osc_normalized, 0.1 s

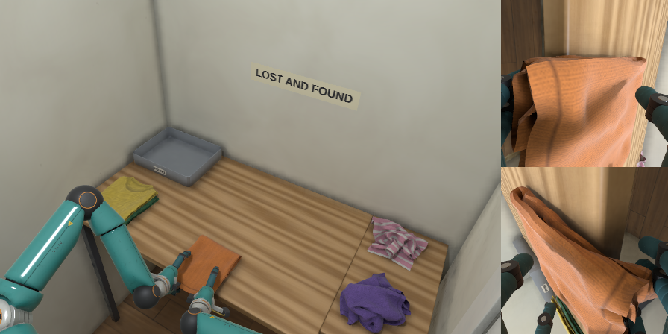R 570 26 809, 74 41 -54, -57 -5 -82, 95, tips 0 -57 146, 12 56 147, -12 55 147. L 563 140 809, 79 24 -57, 57 5 82, 95, tips 0 56 146, 12 -55 147, -12 -56 147. Base. Camera 31 -466 1885, 65 43 -63, 58 -81 4

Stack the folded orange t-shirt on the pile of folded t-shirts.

[0.000, 0.000, 0.000, 0.000, 0.000, 0.000, -0.41, 0.000, -0.024, -0.005, 0.000, 0.012, -0.005, 0.000, 0.013, -0.003, 0.000, 0.000, 0.000, 0.000, 0.000, 0.000, -0.41, 0.000, 0.025, -0.005, 0.000, -0.014, -0.003, 0.000, -0.014, -0.003, 0.000, 0.000, 0.000]
